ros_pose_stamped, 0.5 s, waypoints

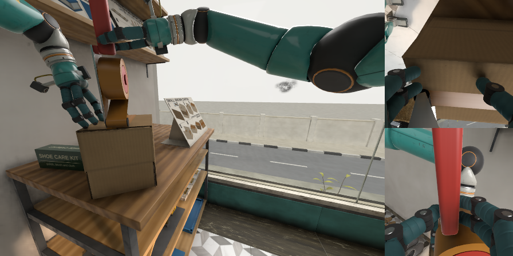R 582 102 406, 1 98 -21, 98 3 20, 15, tips 0 -16 145, 12 16 146, -12 16 146. L 618 173 218, -2 -35 -94, 100 6 -5, 69, tips 0 44 145, 12 -43 146, -12 -42 147. Base. Head -12 14. Camera 199 -19 283, 95 -20 -24, -21 -98 0
right_pose: {position: {x: 0.5825, y: 0.1018, z: 0.4061}, orientation: {x: -0.495, y: -0.598, z: -0.492, w: 0.394}}
right_gripper: {position: 0.0152}
right_thumb: {thumb_x: 0.0000, thumb_y: -0.0164, thumb_z: 0.1446}
right_index: {index_x: 0.0115, index_y: 0.0159, index_z: 0.1459}
right_middle: {middle_x: -0.0115, middle_y: 0.0157, middle_z: 0.1460}
left_pose: {position: {x: 0.6184, y: 0.1731, z: 0.2175}, orientation: {x: 0.669, y: 0.721, z: -0.139, w: 0.113}}
left_gripper: {position: 0.0695}
left_thumb: {thumb_x: 0.0000, thumb_y: 0.0436, thumb_z: 0.1450}
left_index: {index_x: 0.0115, index_y: -0.0435, index_z: 0.1464}
left_middle: {middle_x: -0.0115, middle_y: -0.0425, middle_z: 0.1466}
base: {forward: 0.0000, left: 0.0000, turn_left: 0.000}
head: {pan: -0.209, tilt: 0.246}

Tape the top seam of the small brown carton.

right_pose: {position: {x: 0.5468, y: 0.0942, z: 0.4013}, orientation: {x: -0.444, y: -0.620, z: -0.534, w: 0.366}}
right_gripper: {position: 0.0007}
right_thumb: {thumb_x: 0.0000, thumb_y: 0.0084, thumb_z: 0.1323}
right_index: {index_x: 0.0115, index_y: -0.0073, index_z: 0.1351}
right_middle: {middle_x: -0.0115, middle_y: -0.0052, middle_z: 0.1368}
left_pose: {position: {x: 0.6185, y: 0.1731, z: 0.2084}, orientation: {x: 0.670, y: 0.721, z: -0.140, w: 0.112}}
left_gripper: {position: 0.0698}
left_thumb: {thumb_x: 0.0000, thumb_y: 0.0445, thumb_z: 0.1459}
left_index: {index_x: 0.0115, index_y: -0.0436, index_z: 0.1472}
left_middle: {middle_x: -0.0115, middle_y: -0.0427, middle_z: 0.1466}
base: {forward: -0.0002, left: 0.0002, turn_left: 0.000}
